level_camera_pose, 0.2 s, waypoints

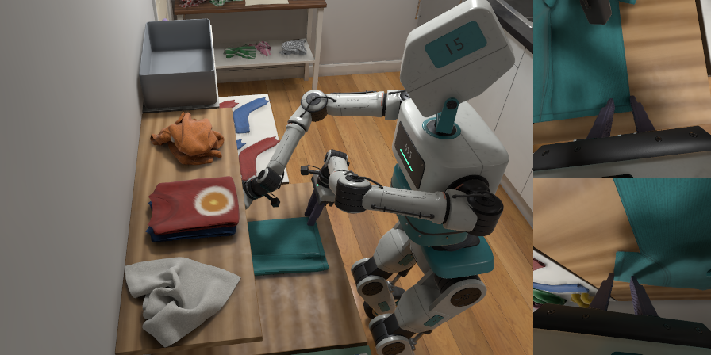R -149 1223 1229, -61 75 26, -39 0 -92, 36. L 153 1228 1191, -26 96 -3, -14 0 99, 36. Base. Camera 2006, 0 66 75, 100 0 0
R463806557439575526461500408036 L538807548474596497486500599036 B500500500

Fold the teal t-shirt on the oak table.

L538808548474596497486500599036
